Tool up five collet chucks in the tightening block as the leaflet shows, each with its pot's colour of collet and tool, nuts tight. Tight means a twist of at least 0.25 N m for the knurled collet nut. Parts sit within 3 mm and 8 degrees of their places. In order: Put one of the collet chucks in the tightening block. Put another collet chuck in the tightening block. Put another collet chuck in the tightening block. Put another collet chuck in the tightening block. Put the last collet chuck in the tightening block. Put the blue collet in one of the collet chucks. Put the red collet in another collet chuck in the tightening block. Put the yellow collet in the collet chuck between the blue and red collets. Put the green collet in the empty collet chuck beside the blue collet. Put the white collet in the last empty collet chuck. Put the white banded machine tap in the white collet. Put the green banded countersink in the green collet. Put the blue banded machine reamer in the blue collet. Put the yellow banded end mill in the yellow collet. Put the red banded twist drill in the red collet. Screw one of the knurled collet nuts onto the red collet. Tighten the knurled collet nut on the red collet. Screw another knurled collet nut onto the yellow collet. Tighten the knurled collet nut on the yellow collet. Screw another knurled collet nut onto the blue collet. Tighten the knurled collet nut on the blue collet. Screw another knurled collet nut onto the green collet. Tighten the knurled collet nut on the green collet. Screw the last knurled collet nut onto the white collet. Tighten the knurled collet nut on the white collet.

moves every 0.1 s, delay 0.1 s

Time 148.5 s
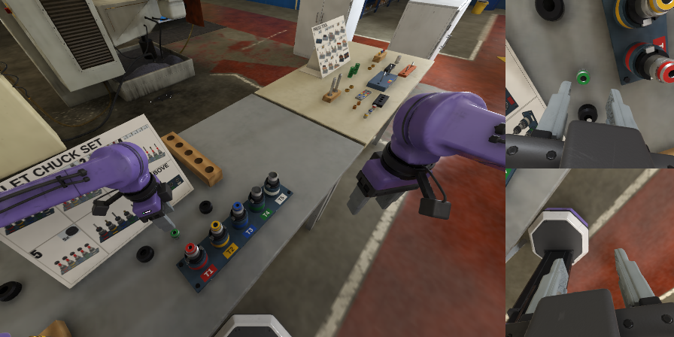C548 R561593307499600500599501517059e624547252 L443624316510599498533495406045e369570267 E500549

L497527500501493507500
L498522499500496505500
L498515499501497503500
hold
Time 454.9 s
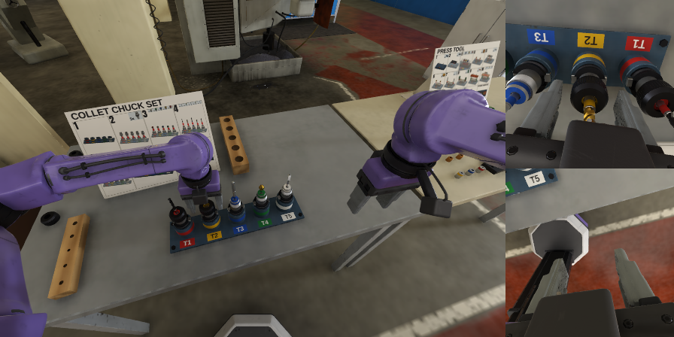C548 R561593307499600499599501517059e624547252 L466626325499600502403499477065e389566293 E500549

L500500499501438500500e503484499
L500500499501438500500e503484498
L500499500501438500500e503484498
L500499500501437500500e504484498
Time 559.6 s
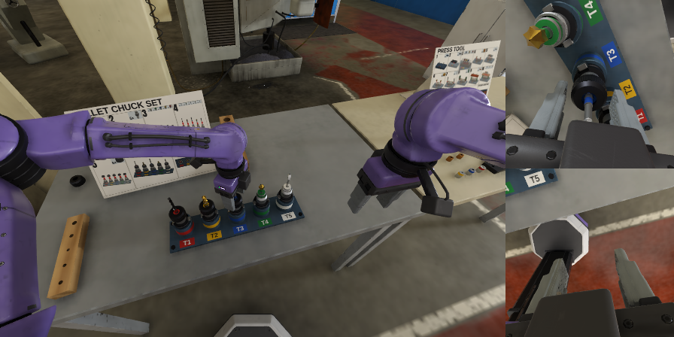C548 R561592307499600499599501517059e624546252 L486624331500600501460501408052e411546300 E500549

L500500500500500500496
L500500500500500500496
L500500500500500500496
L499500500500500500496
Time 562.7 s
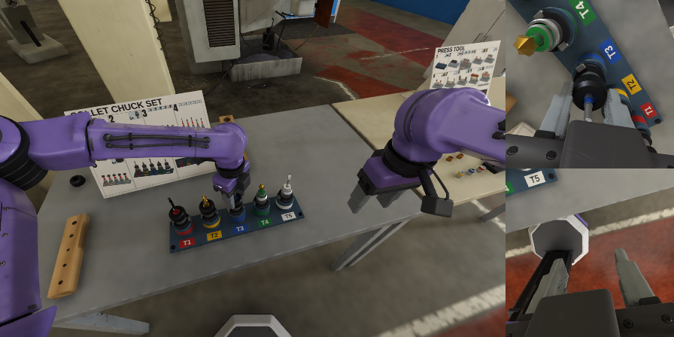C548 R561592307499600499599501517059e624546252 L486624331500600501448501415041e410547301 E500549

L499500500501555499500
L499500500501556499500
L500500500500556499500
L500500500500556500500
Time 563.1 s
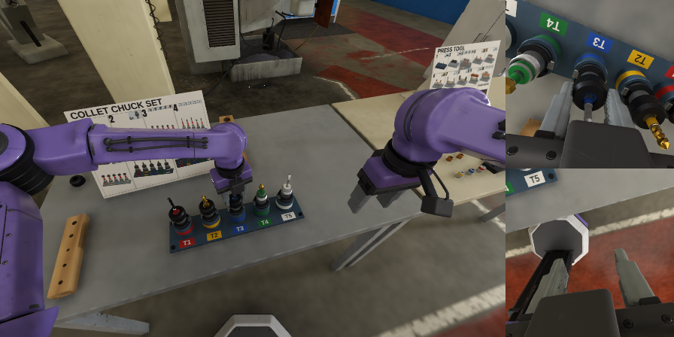C548 R561592307499600499599501517059e624546252 L486624330501600501410501457041e408551301 E500549

L500500500500556500500
L499500500501556499500
L499500500500556499500
L499500500500556499500
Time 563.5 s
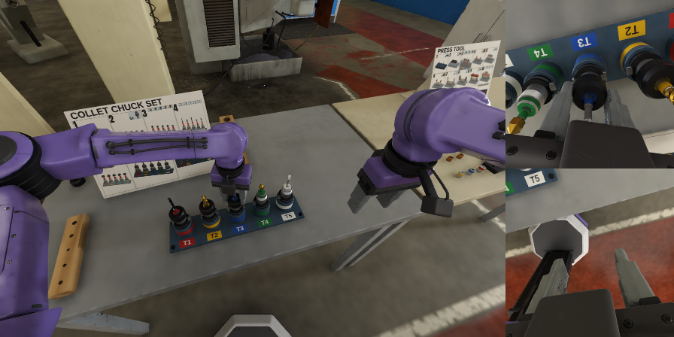C548 R561592307499600499599501517059e624546252 L485624330501600501403501522041e408556302 E500549

L499500500500556499500
L500500500500557499500
L500500500500492500496
hold
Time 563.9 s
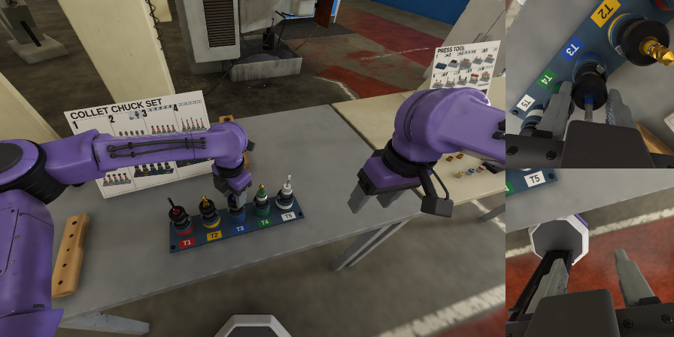C548 R561592307499600499599501517059e624546252 L485624331502600499431502572044e407560303 E500549

hold
hold
L500500500500495500500
L499500500500501500518
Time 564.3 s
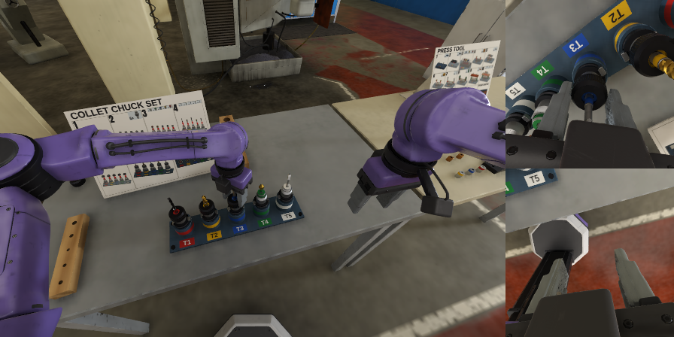C548 R561592307499600499599501517059e624546252 L485624331502600500414502551043e407557303 E500549

hold
hold
hold
hold
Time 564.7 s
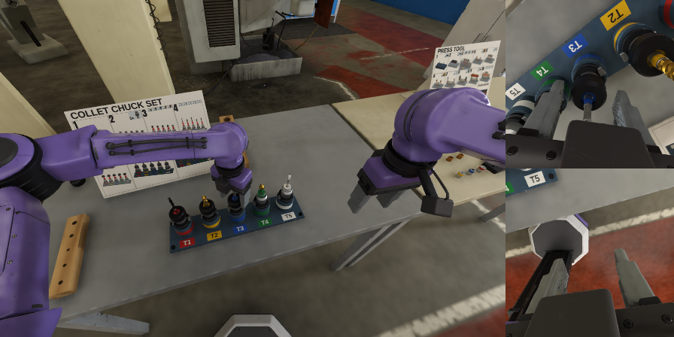C548 R561592307499600499599501517059e624546252 L485624331502600500414502552061e407557303 E500549

hold
hold
hold
hold
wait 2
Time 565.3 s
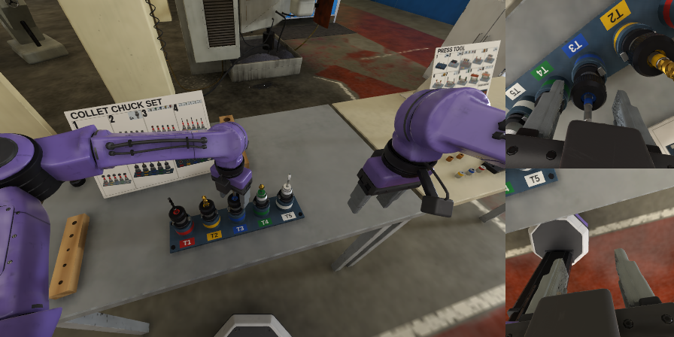C548 R561592307499600499599501517059e624546252 L485624331502600500414502552061e407557303 E500549

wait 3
L500500500500497500500
L501500500500486500500
L501500500500473500500
L501500500500464500500
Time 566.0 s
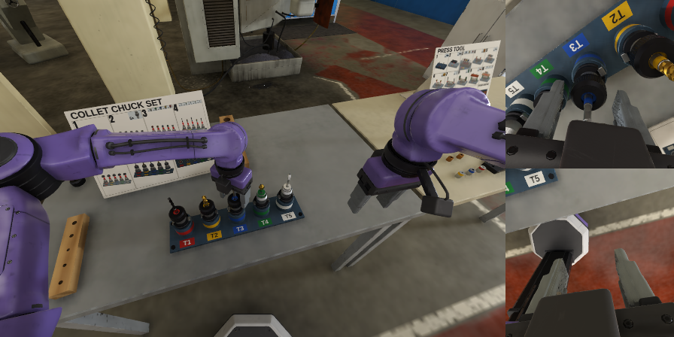C548 R561592307499600499599501517059e624546252 L485624331502600500411502546061e408556302 E500549

L501500500500459500500
L500500500500457500500
L500500500499457500500
L500500500499457500500
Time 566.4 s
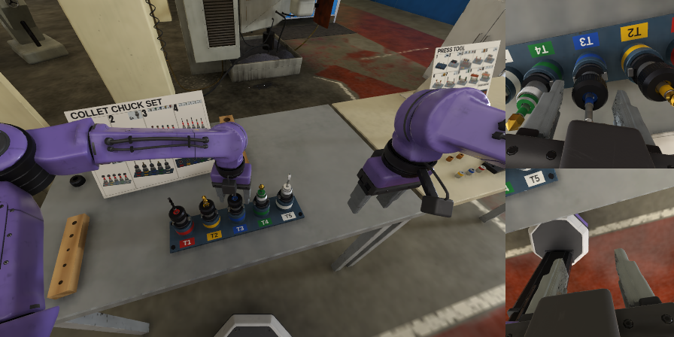C548 R561592307499600499599501517059e624546252 L486624331502600501400502504061e409551302 E500549

L500500500499457500500
L500500500500460500500
L499500500500471500500
hold
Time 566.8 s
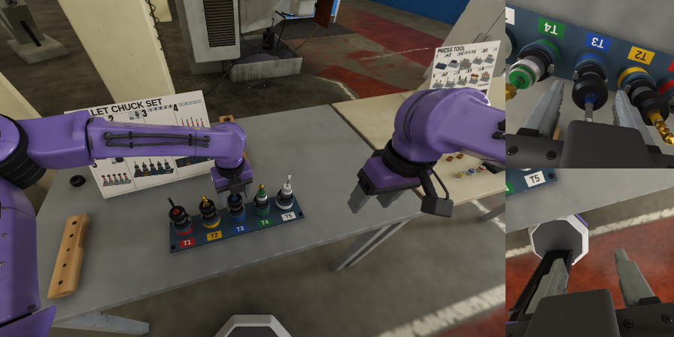C548 R561592307499600499599501517059e624546252 L486624331501600501406502465061e411546300 E500549

hold
L500500500500498500500
hold
hold
hold
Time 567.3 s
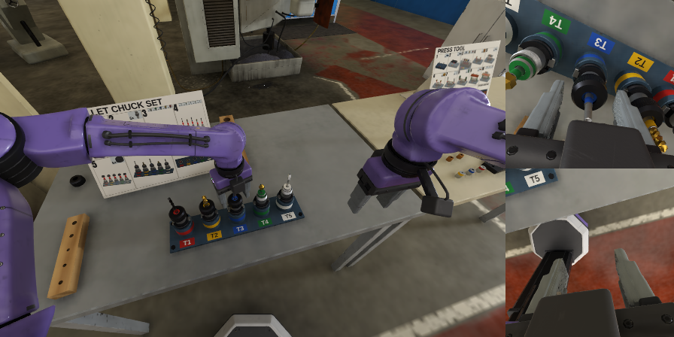C548 R561592307499600499599501517059e624546252 L486624330501600501412502452061e411544300 E500549

L500500500500500500496
hold
L500500500500500500496
hold
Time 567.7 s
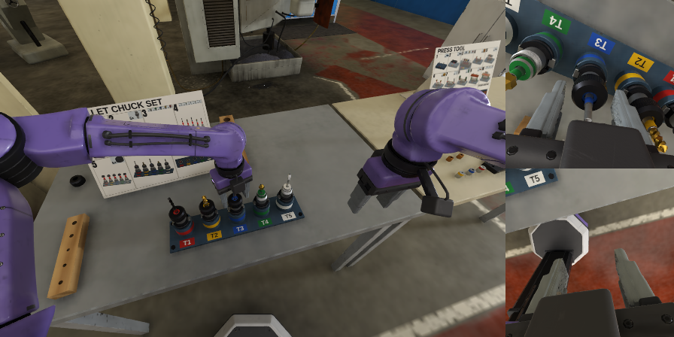C548 R561592307499600499599501517059e624546252 L486624330501600501412502452053e411544300 E500549

L500500500500500500496
hold
L500500500500500500496
hold
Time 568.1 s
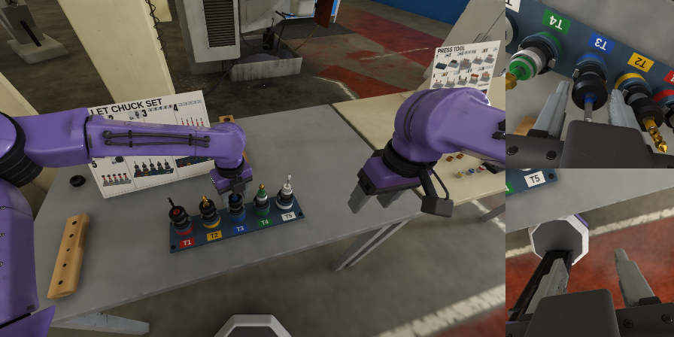C548 R561592307499600499599501517059e624546252 L486624331501600501412502452045e411544300 E500549

L500500500500500500496
hold
L500500500500500500496
hold
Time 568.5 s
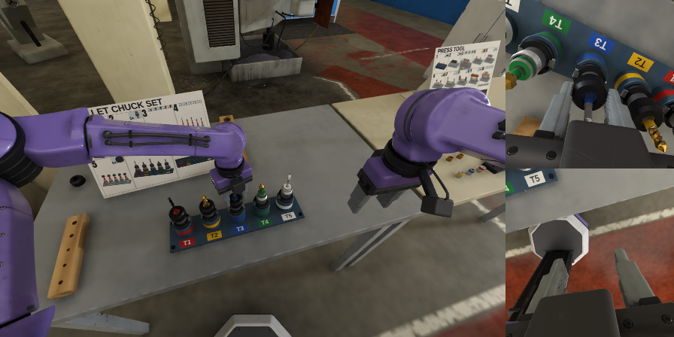C548 R561592307499600499599501517059e624546252 L486624331501600501412501452041e411544300 E500549

hold
hold
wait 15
L500500500500501500500
L500500500500505500500
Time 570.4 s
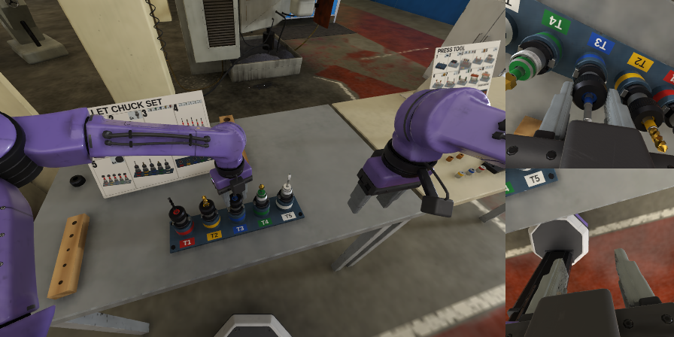C548 R561592307499600499599501517059e624546252 L486624330501600501412501452041e411544300 E500549

L500500500500509500500
L500500500500513500500
L500500500500514500506
L500500500500515500500
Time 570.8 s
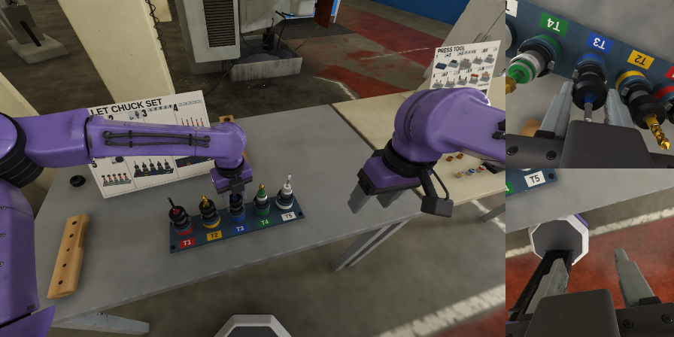C548 R561592307499600499599501517059e624546252 L486624330501600501409501458041e411544300 E500549

L500499500500516500500
L500499500501517500500
L500500500500497500506
hold
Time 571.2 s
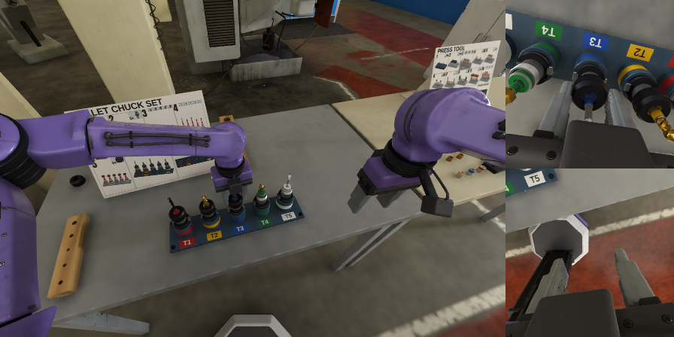C548 R561592307499600499599501517059e624546252 L486624330501600500404501472043e411546300 E500549

hold
hold
hold
L500500500500500500520
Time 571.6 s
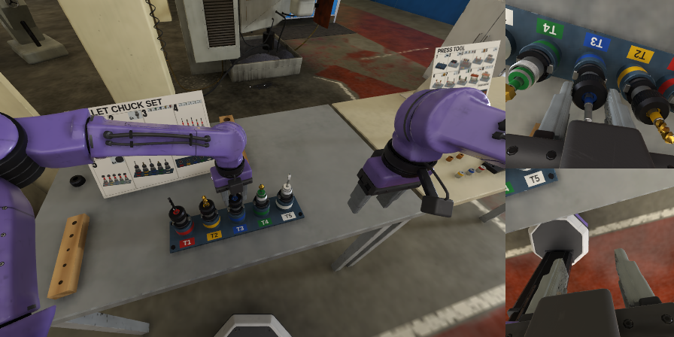C548 R561592307499600499599501517059e624546252 L486624331501600501406501466042e411545300 E500549

hold
hold
hold
hold
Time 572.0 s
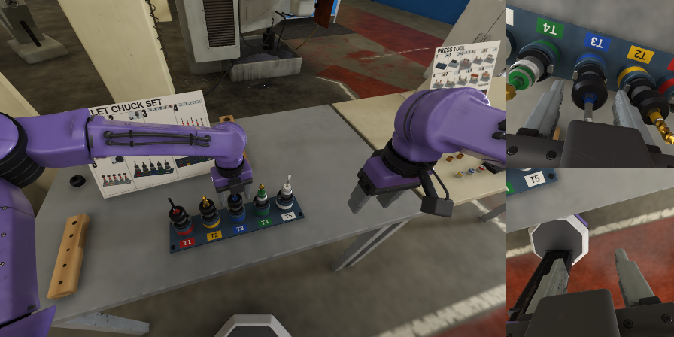C548 R561592307499600499599501517059e624546252 L486624330501600501406501466062e411545300 E500549

hold
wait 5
L500496500500499500500
L500491500500497500500
L501483500500494500500
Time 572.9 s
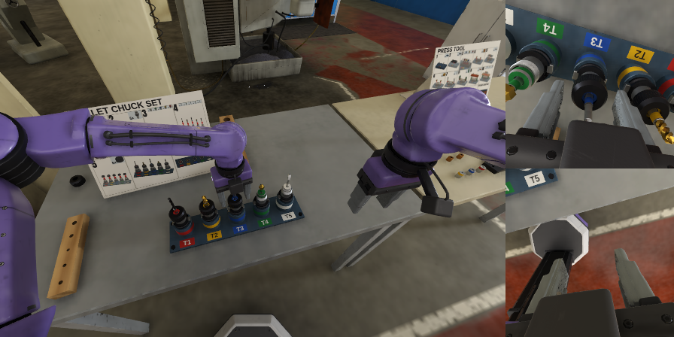C548 R561592307499600499599501517059e624546252 L486624330501600500406501466062e411545300 E500549

L501476500500492500500e500489494
L501467500501490500500e500484492
L500460500500488501500e500480489
L500456500500486501500e502476487
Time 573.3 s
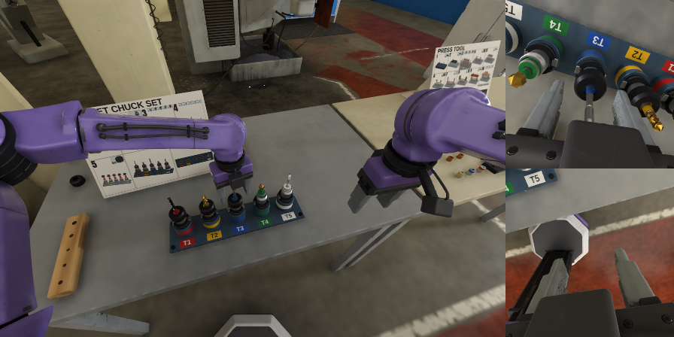C548 R561592307499600499599501517059e624546252 L486617331501600501409501459062e411541298 E500549

L499455500500485501500e503476486
L499458500500486501500
L499462500501488501500
L499468500500490500500
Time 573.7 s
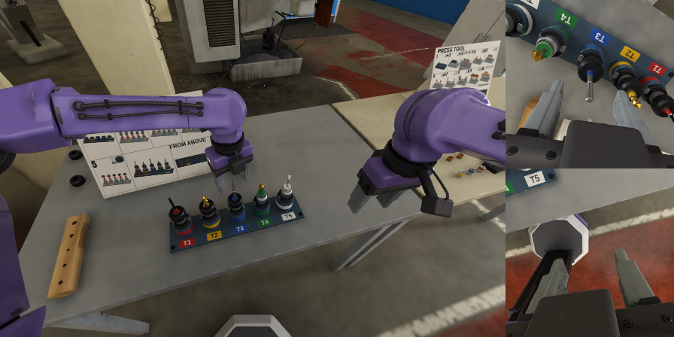C548 R561592307499600499599501517059e624546252 L486605331500600501415501447062e412534294 E500549

L499474500500492500500
L499480500500494500500
L500485500500495501500
L500491500
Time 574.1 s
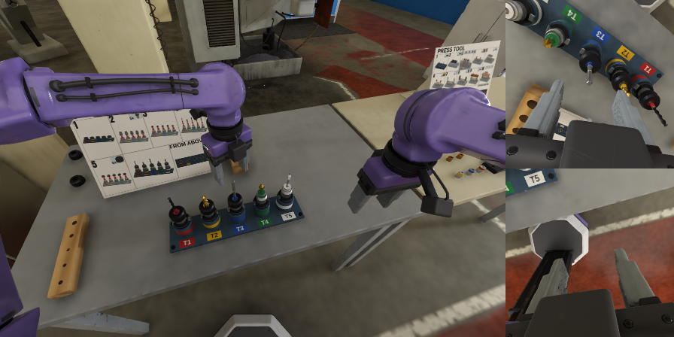C548 R561592307499600499599501517059e624546252 L486595331500600502421501438062e413529291 E500549

hold
hold
hold
hold
B500500504
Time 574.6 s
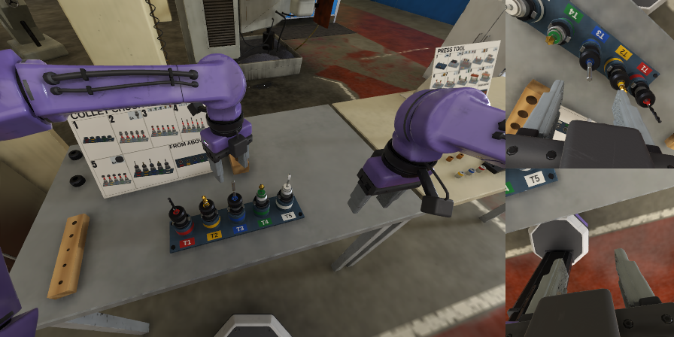C548 R561592307499600499599501517059e624546252 L486592331499600502424500435062e413528290 E500549

B500500511
B500500520
B500500528
L498500500 B500500536
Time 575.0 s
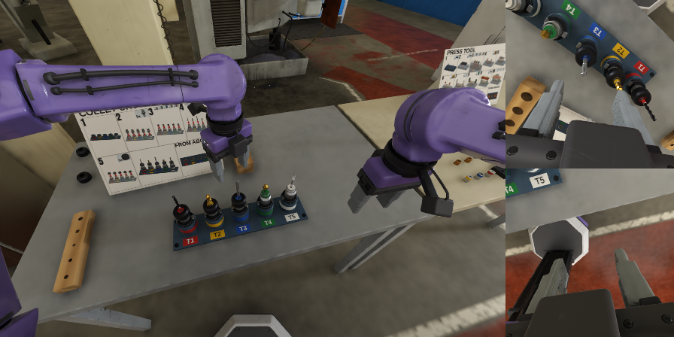C548 R561592307499600499599501517059e624546251 L486592331499600502424500436062e414528291 E500549

B500500543
R499500500 B500500550
B500500557
B500500564
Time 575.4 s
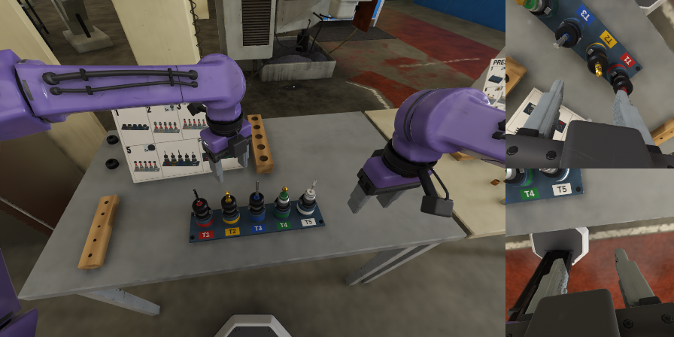C548 R561592307499600499599501517059e624546250 L486592331499600502424500436062e415528292 E500549

R498499501 B500500569
B500500574
L499500499 B500500578
L499500499 B500500582
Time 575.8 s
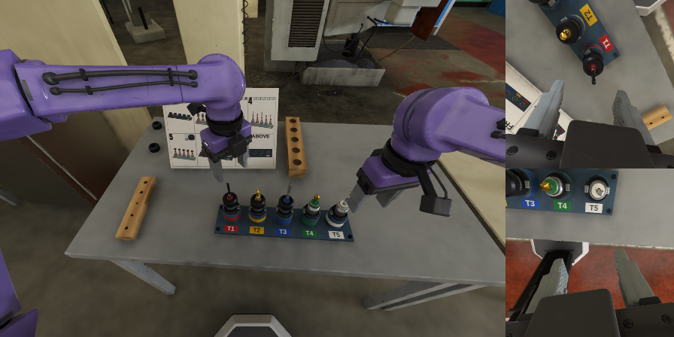C548 R560592307499600499599501517059e624546249 L486592331499600502424500436062e415528292 E500549

B500500585
B500500588
B500500590
L499500500 B500500590
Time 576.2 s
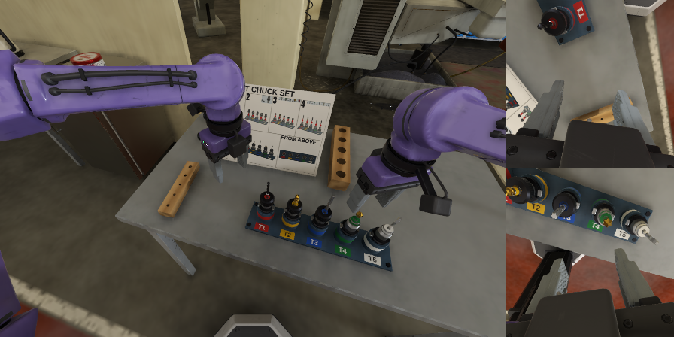C548 R560592307499600499599501517059e624546248 L486592330499600502424500436062e415528292 E500549

B500500590
B500500589
B500500588
B500500585
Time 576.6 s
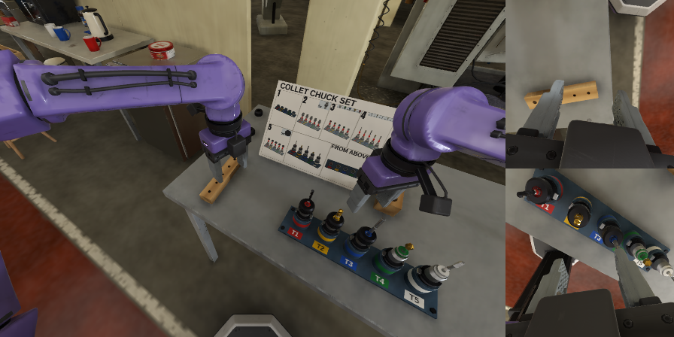C548 R560592307499600499599501517059e625546249 L486593331499600502424500436062e415528292 E500549

B500500582
B500500578
B500500573
B500500568
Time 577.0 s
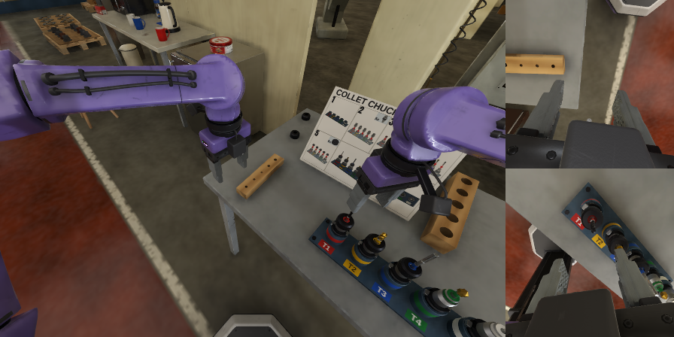C548 R560592307499600499599501517059e624546252 L486593331499600502424500436062e413528290 E500549

B500500562
R501500499 B500500556
L501499500 B500500549
B500500542
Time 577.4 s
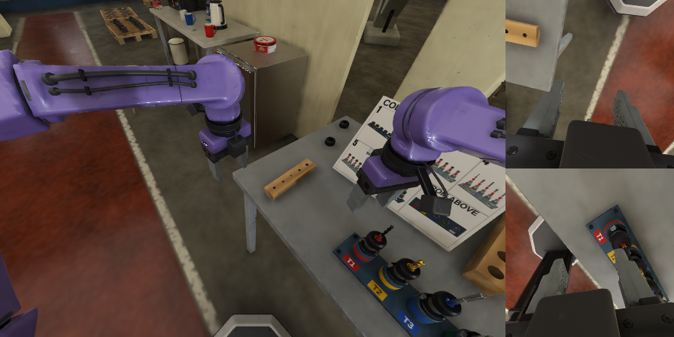C548 R560592307499600499599501517059e624546252 L486593331499600502424500436062e413528290 E500549

B500500535
L501500499 B500500527
B500500518
B500500510
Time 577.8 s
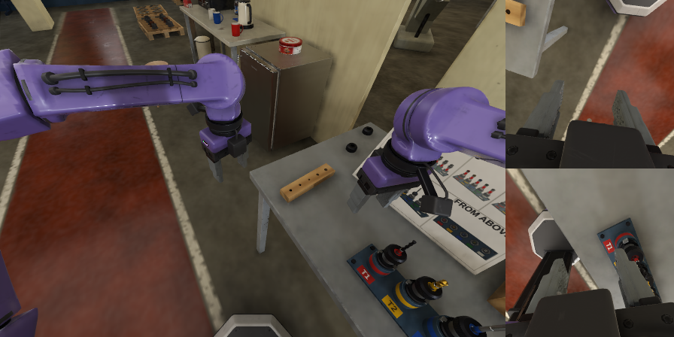C548 R561592307499600499599501517059e624546252 L486592331499600502424500436062e414528290 E500549

R501500499 L502500500 B504500503
B512500500
B525500499
B539500500
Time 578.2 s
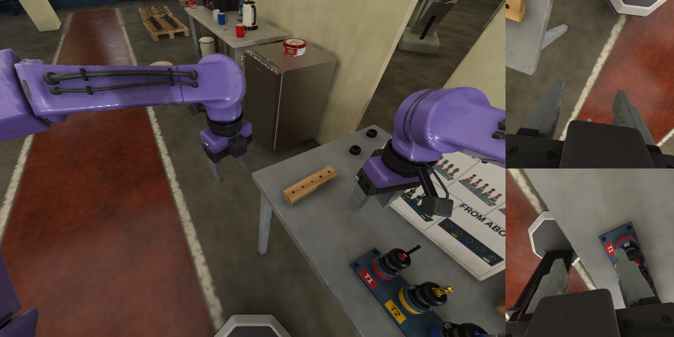C548 R561592307499600500599501517059e624546253 L486592331499600502424501436062e413528290 E500549

B551500500
B559500500
R500501503 B565500500
B567500500
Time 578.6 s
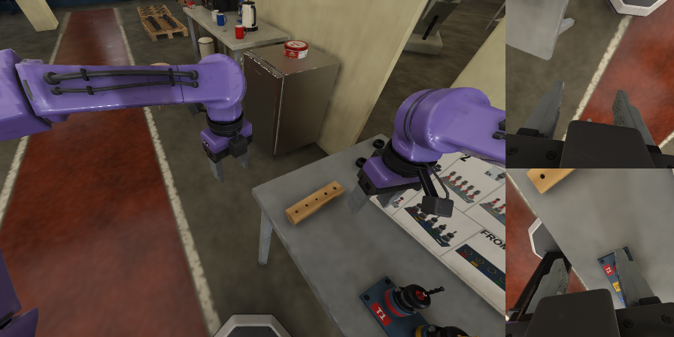C548 R561592307499600500599501517059e624546252 L486592331499600502424500436062e413528290 E500549

B567500500
B562500501
B556500501
B546500500
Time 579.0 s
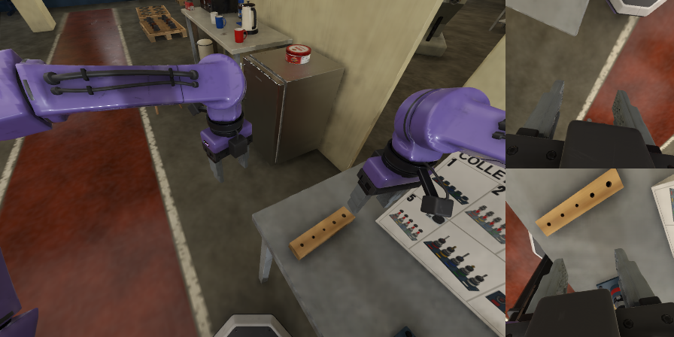C548 R561592306499600499599501517059e624546249 L486593330499600501424500436062e413528287 E500549

B534500500
B520500500
B508500499
B501500495
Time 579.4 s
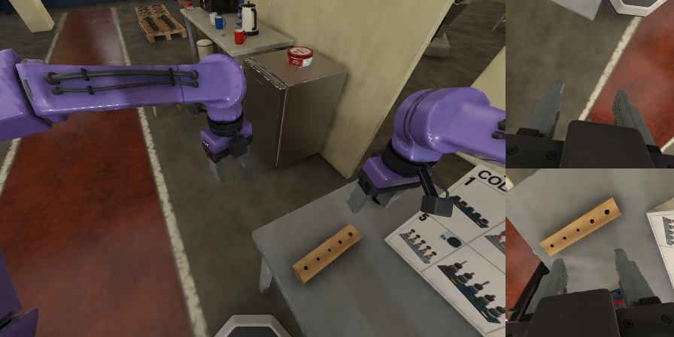C548 R561592306499600499599501517059e624546251 L486593330499600501424500436062e413528288 E500549

B499500490
B500500483
B500500477
B500500471
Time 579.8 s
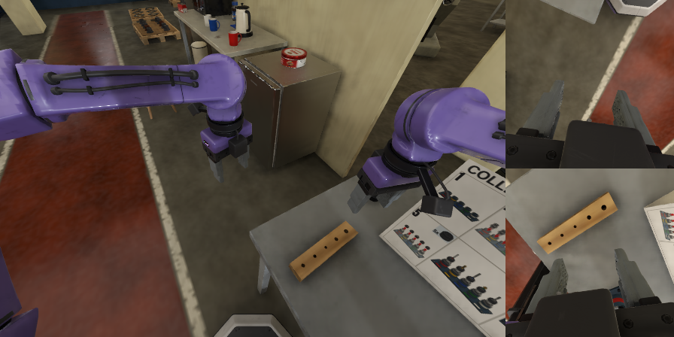C548 R561592307499600500599501517059e624546254 L486592331499600502424500436062e413528290 E500549

R501500500 B500500465
B500500459
B500500454
R501500499 L501500500 B500500449
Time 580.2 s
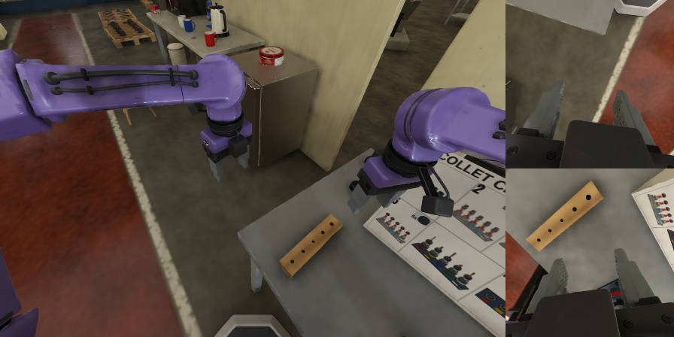C548 R561592307499600499599501517059e623546254 L486592331499600502424500436062e412528289 E500549

B500500444
B500500438
B500500434
B500500430
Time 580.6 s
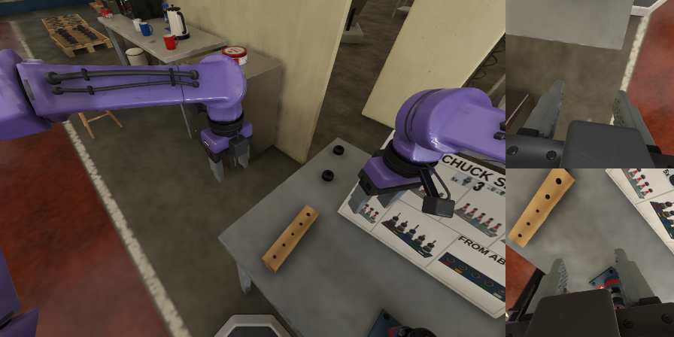C548 R561592306499600499599501517059e624546252 L486593331499600502424500436062e414528290 E500549

B500500426
B500500422
L501500500 B500500419
B500500417
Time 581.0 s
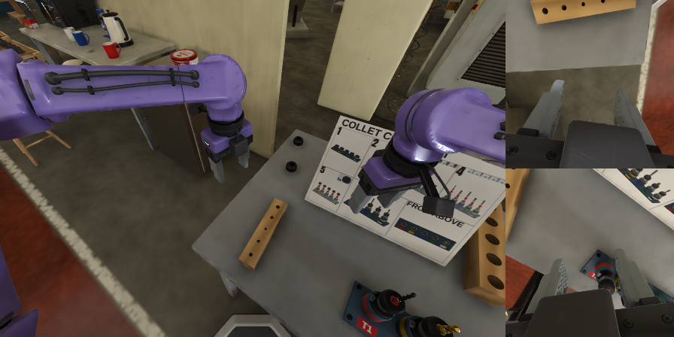C548 R561592306499600499599501517059e623547255 L486592331499600502424500436062e412528288 E500549

R501500499 B500500414
B500500412
B500500410
B500500409
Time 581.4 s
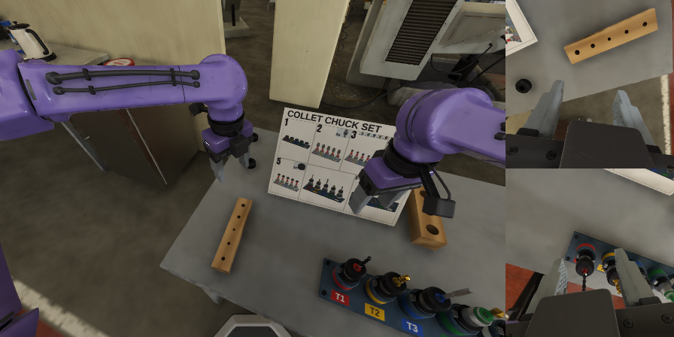C548 R561592306499600499599501517059e624547252 L487593331499600502424500436062e414528290 E500549

L500499499500501499500 B500500408
B500500408
B500500407
B500500408
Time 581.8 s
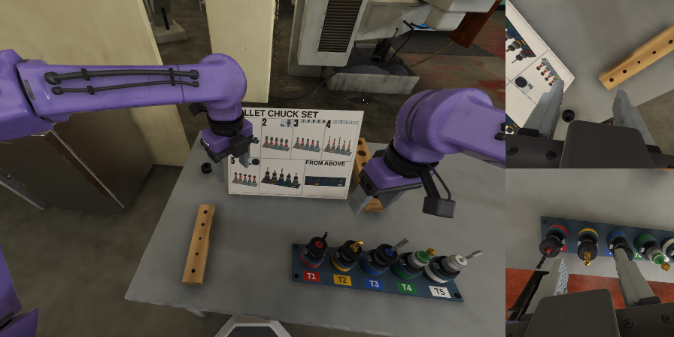C548 R561592306499600499599501517059e623547256 L487592331500600501423501436062e411528287 E500549

L500500500 B500499409
B500499411
B500499412
B500499414
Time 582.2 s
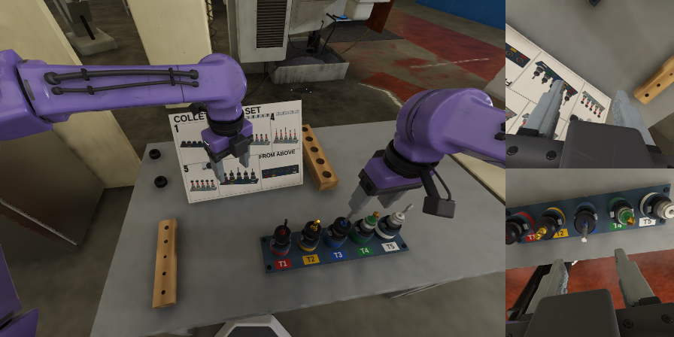C548 R561592306499600499599501517059e623547256 L487592331500600501423501436062e411528287 E500549

L499500499 B500499417
B500499420
B500499424
B500499427
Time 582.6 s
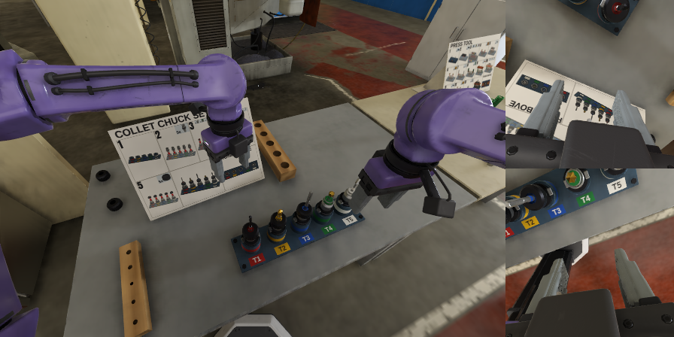C548 R561592306499600499599501517059e623547255 L487592331500600501423501436062e411528288 E500549

B500499431
R499500500 B499499435
B499499441
L499500500 B500499446
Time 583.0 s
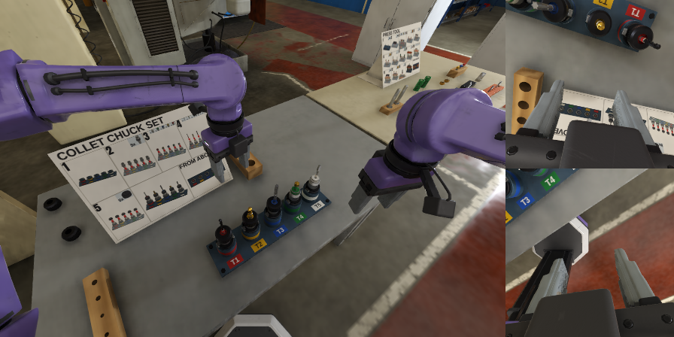C548 R561592306499600499599501517059e623547254 L486592330500600501423501436062e412528288 E500549

R499499500 B500499450
B500499456
B499499462
B500499468
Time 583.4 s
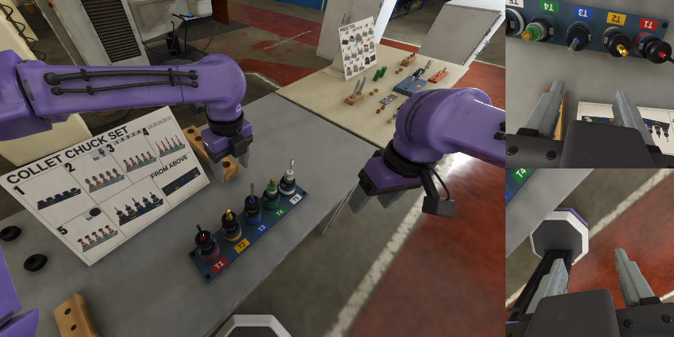C548 R561592306499600499599501517059e624547252 L486593331500600501423501436062e413528290 E500549

R499500500 L499499499 B499499473
B500499479
L499500500500499500500 B500499486
L498500500 B500499492
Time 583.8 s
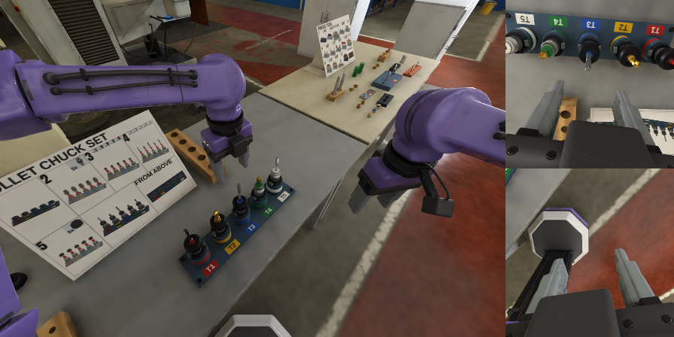C548 R561592307499600499599501517059e624546252 L486592331500600502423501436062e413528290 E500549

R499500501
hold
hold
hold
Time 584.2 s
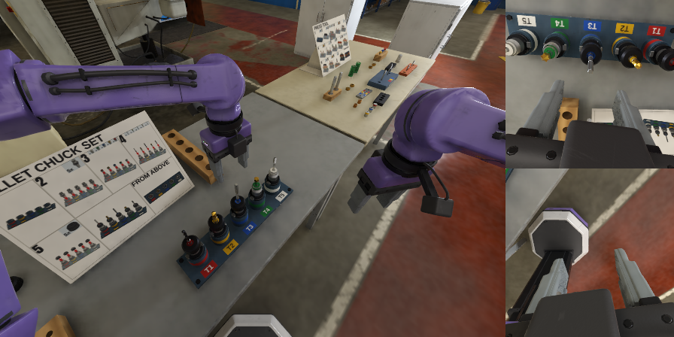C548 R561592307499600499599501517059e624546252 L486592331500600502424501436062e413528290 E500549

R500500500
hold
hold
L496500499500498500500
L491500498500496500500
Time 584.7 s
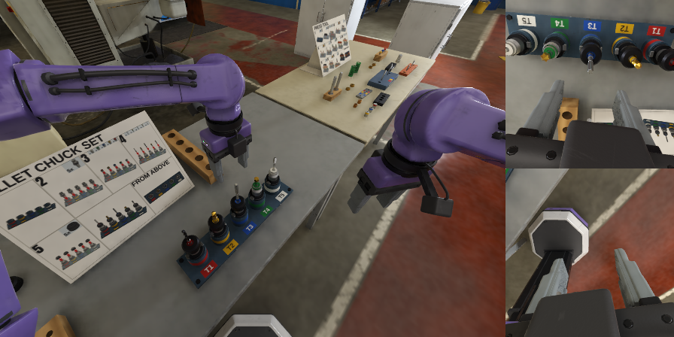C548 R561592307499600499599501517059e624546252 L486592331500600502424501436062e413528290 E500549

L483500496500492500500
L476500495500489500500
L468500494500486500500
L461500493500482500500
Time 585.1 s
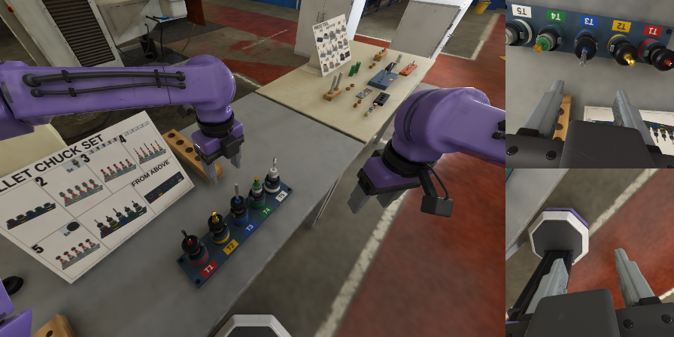C548 R561592307499600499599501517059e624546252 L481592330500600502429501429062e410527288 E500549

L455500491500480500500
L450500490500478500500e463502473
L448500489499477500500e463505471
L447500490499476501500e464507470
